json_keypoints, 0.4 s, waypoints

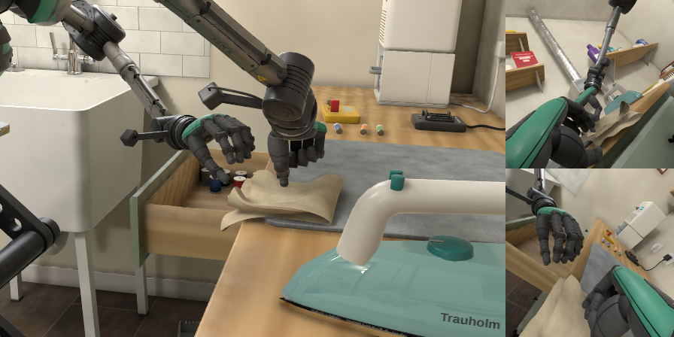R 547 86 195, 1 22 -97, 4 97 22, 0, tips 21 44 80, 17 48 125, 6 44 74, -10 40 67, -22 39 60. L 447 137 193, 60 -60 -53, -37 38 -85, 31, tips 15 -24 124, 21 -70 125, 4 -70 125, -13 -71 121, -28 -73 109. Camera 607 -720 471, -13 94 -31, 99 15 3
{"right": {"points": [545.0, 59.0, 312.1, 546.3, 76.0, 192.9, 547.0, 95.5, 197.4], "thumb": [21.1, 44.1, 80.5], "index": [17.1, 48.3, 124.7], "middle": [6.1, 43.8, 74.2], "ring": [-10.0, 40.0, 66.5], "little": [-22.1, 38.8, 59.7]}, "left": {"points": [375.0, 209.4, 256.2, 437.6, 146.9, 171.2, 456.6, 127.7, 214.7], "thumb": [15.3, -23.9, 124.2], "index": [20.8, -70.3, 125.3], "middle": [4.1, -70.0, 125.4], "ring": [-12.9, -70.7, 121.2], "little": [-27.7, -72.6, 109.1]}}

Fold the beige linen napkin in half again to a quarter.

{"right": {"points": [543.7, 57.7, 310.3, 544.9, 74.6, 191.1, 545.6, 94.1, 195.6], "thumb": [21.1, 44.0, 80.5], "index": [17.1, 46.5, 123.8], "middle": [6.1, 43.8, 74.1], "ring": [-9.8, 39.8, 67.1], "little": [-22.1, 38.8, 59.6]}, "left": {"points": [375.1, 209.4, 256.1, 437.6, 147.0, 171.0, 456.7, 127.7, 214.7], "thumb": [15.3, -24.1, 124.2], "index": [21.1, -70.6, 124.7], "middle": [4.1, -70.1, 125.4], "ring": [-12.9, -70.8, 121.2]}}
